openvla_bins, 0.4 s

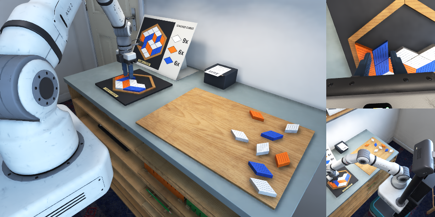R -178 -173 1053, 2 84 54, 66 40 -64, 41. Base. Camera 466, -2 -84 -54

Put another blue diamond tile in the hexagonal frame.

145 118 105 128 129 129 108 128 128 128
